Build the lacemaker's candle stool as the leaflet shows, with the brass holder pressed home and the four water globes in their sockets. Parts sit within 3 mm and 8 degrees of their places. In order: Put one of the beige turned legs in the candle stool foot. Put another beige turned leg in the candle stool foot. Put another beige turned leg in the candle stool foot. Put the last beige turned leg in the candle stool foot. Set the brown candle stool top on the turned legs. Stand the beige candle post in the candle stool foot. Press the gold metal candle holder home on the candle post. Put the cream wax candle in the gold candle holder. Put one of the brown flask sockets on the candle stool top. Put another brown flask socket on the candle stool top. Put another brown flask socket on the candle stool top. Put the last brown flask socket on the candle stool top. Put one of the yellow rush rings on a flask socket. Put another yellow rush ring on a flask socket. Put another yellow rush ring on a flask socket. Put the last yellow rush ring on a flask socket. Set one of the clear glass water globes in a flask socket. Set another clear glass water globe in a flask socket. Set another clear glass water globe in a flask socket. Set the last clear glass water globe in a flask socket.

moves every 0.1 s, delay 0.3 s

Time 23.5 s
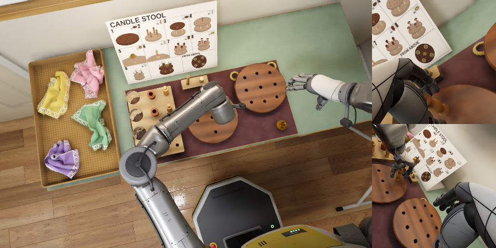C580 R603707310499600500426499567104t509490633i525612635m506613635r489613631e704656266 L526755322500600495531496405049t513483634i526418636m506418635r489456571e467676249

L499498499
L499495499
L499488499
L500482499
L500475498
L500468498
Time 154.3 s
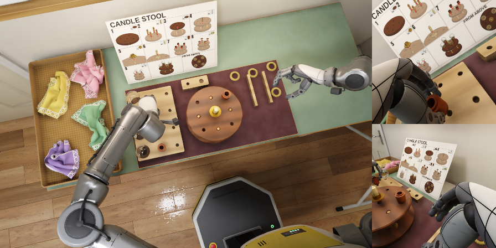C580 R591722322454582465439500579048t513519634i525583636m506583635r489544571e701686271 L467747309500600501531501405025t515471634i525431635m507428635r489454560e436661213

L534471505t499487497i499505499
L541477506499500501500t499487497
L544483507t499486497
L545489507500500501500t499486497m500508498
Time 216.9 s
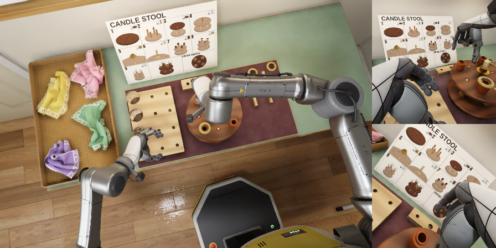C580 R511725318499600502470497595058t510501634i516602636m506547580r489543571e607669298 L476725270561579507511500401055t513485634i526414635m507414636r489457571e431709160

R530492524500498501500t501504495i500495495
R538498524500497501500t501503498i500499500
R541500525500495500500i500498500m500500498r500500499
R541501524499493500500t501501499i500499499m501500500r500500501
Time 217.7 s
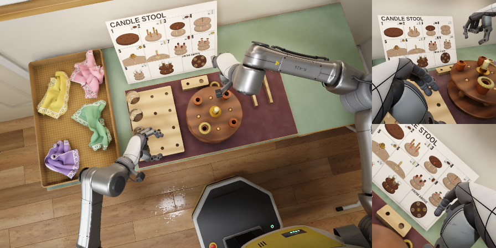C580 R533719337499600502461498592035t513515627i517587629m507547580r489543571e628667301 L476725270561579507511500401055t513485634i526414635m507414636r489457571e431709160

R535506516499491500500t500500498i500501498m500500503r500500502
R529507512499491500500t500501500i500499500m500500503
R523507510500492500500t500501500i500499500m500500501r500500501
R517505507500494500500t500500501i500500499m500500501r500500501
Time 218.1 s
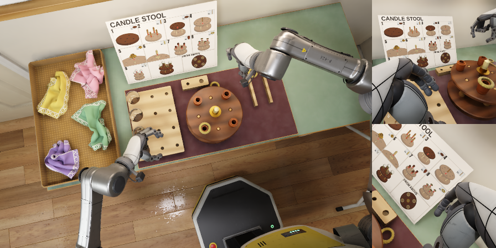C580 R548722346500600501448499586034t514516627i517586629m507547577r489543568e644670300 L476725270561579507511500401055t513485634i526414635m507414636r489457571e431709160

R512502504500496500500t500501500i500499499m500500499r500500499
R507501501m500500498r500500498
R503500500t500499498i500501499m500500501r500500501
hold
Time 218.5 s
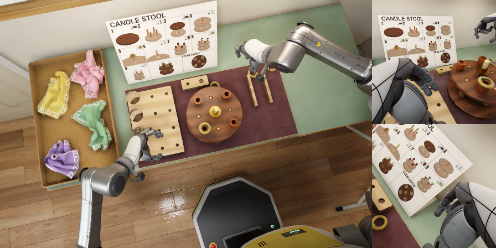C580 R556724350500600501440499580033t514516627i517585628m507547579r489543571e653673298 L476725270561579507511500401055t513485634i526414635m507414636r489457571e431709160

Ri500501500
hold
R503500500t501503497i500497497
R505501501t500502500i500498499m500500499r500500499
R510503502t500502501i500498500m500500497r500500498
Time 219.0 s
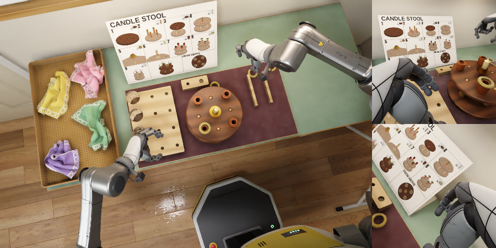C580 R558725351500600501439499579035t514515625i517586627m507547580r489543572e654674298 L476725270561579507511500401055t513485634i526414635m507414636r489457571e431709160

R515505504500501500500t501501498i500499498m500501500r499500500
R521509506500503500500t500501500i500498499m499500500r499500500
R526512509500505501500m500500499r500500499
R533515511500508501500t500500499i500501500m500500501r501500501
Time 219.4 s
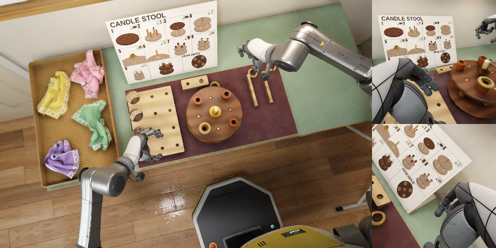C580 R560726352500600501439499579031t514518625i517583626m507547579r489543570e656674298 L476725270561579507511500401055t513485634i526414635m507414636r489457571e431709160

R538517512500510500500t500501500i500499499m501500500r501500500
R541519513500511500500m500500499r500500499
R541518514500512500500t499500500i499500500m500500501r500500501
R540520514500512500500t500500498i500501500r500500501
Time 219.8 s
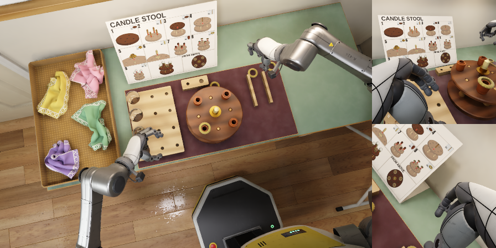C580 R572731356499600501447499585030t514519623i517582624m507547579r489543571e662676296 L476725270561579507511500401055t513485634i526414635m507414636r489457571e431709160

R536523512500512500500
R531526510500512499500
R525528507500511499500
R518528505501509500500
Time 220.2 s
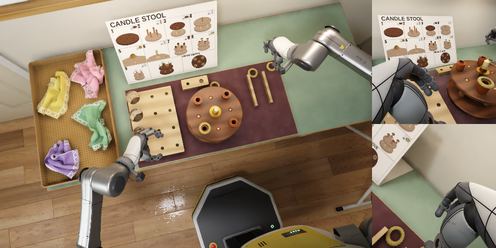C580 R588740362499600500462499592029t514519623i516582624m507547580r489543571e671678293 L476725270561579507511500401055t513485634i526414635m507414636r489457571e431709160

R512528503501507500500
R508526502500505500500
R504524500
R502521500
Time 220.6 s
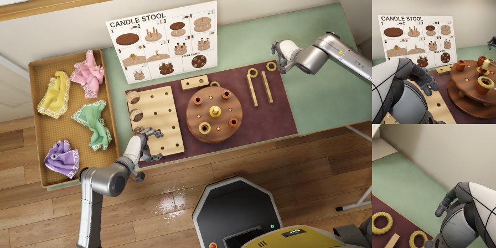C580 R597752366499600500476499597030t514519622i517582624m507547580r489543571e674683291 L476725270561579507511500401055t513485634i526414635m507414636r489457571e431709160

R501517499
R502515499
R501512499
R501508499
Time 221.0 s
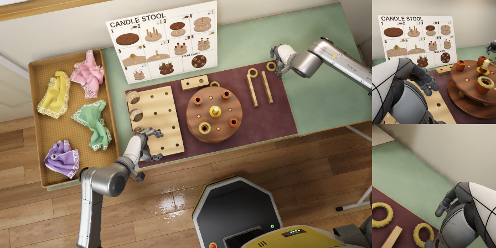C580 R599762366500600500479500598030t514519622i517582624m507547580r489543571e673687291 L476725270561579507511500401055t513485634i526414635m507414636r489457571e431709160

R500505499
hold
hold
R501499499
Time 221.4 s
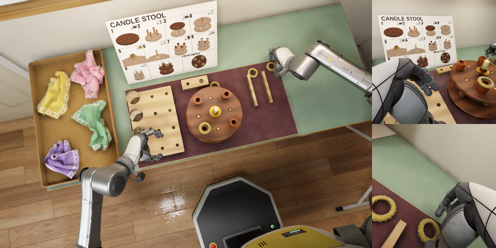C580 R599767366500600500479500598030t514519622i517582624m507547580r489543571e672690291 L476725270561579507511500401055t513485634i526414635m507414636r489457571e431709160

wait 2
R501500499
R501501499
R501503499
R501505499
R501504499
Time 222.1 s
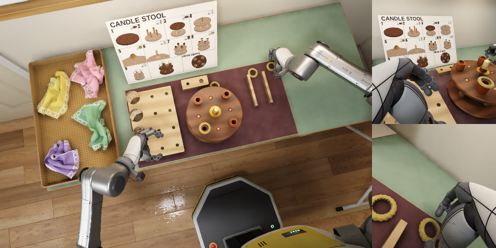C580 R599767366500600500479500598030t514519622i517582624m507547580r489543571e672691291 L476725270561579507511500401055t513485634i526414635m507414636r489457571e431709160

R501503499
hold
hold
Rt500501500i500498500
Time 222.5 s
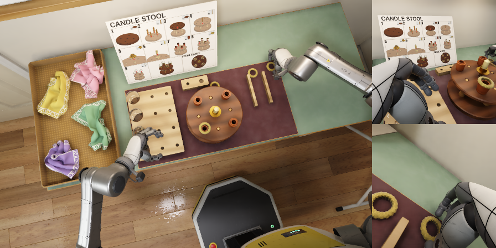C580 R599769366500600500479500598030t514519622i517582624m507547580r489543571e671692291 L476725270561579507511500401055t513485634i526414635m507414636r489457571e431709160

Rt501505500i501495500
hold
Ri500495500
Rt500499500i499500500
Rt500502499i500497499m500500499r500500499
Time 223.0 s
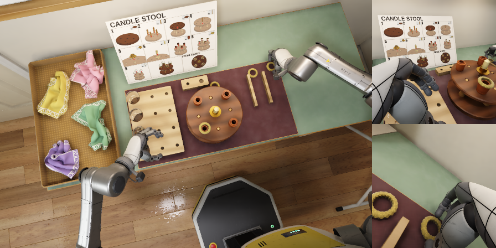C580 R599770366500600500479500598027t515520622i517581623m507547580r489543571e671692291 L476725270561579507511500401055t513485634i526414635m507414636r489457571e431709160

Rt500504499i501496499m500500496r500500497
Rr500500497
Rt500505499i501495499m500500497r500500497
Rt500505499m500500497r500500497
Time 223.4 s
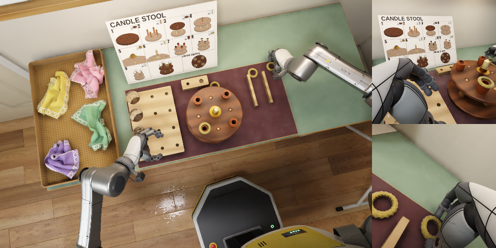C580 R599770366500600500479500598024t515522622i517578623m507547580r489543571e671692291 L476725270561579507511500401055t513485634i526414635m507414636r489457571e431709160

Rm500500497r500500497
R501499499t500505500m500500497r500500497
R501497499t500504500m500500497r500501497
R501494499m500500497
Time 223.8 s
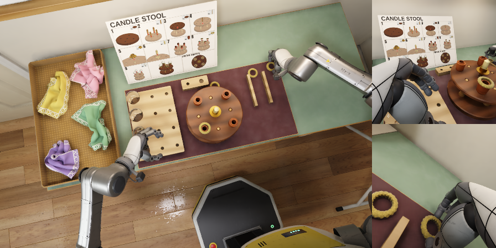C580 R599770366500600500479500598022t515523622i517577623m507547575r489543566e671692290 L476725270561579507511500401055t513485634i526414635m507414636r489457571e431709160

R500491499
R500490499t500505499m500501498r500501499
R501489499
R501489499
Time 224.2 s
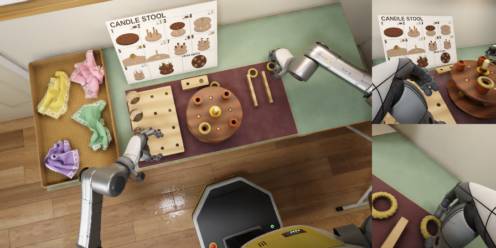C580 R599768366500600500479500598022t515523622i517577623m507547571r489544563e672691290 L476725270561579507511500401055t513485634i526414635m507414636r489457571e431709160

R500489499
R500490499
hold
hold
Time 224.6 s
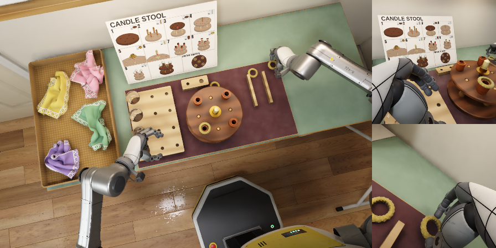C580 R599764366500600500479500598023t515524622i517577623m507548569r489545562e673689290 L476725270561579507511500401055t513485634i526414635m507414636r489457571e431709160

hold
R499498497
R497496494
R495494490
R492493485
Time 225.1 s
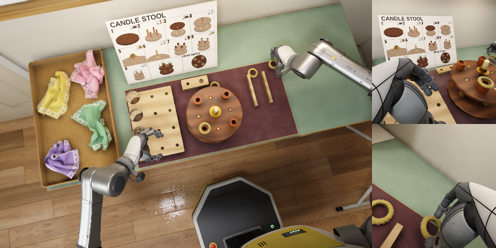C580 R599763366500600500479500598023t515524622i517577623m507548569r489545562e673688291 L476725270561579507511500401055t513485634i526414635m507414636r489457571e431709160

R488490480
R486489478
R487489479t500504500i500496500
R489491483t500503500i500496500
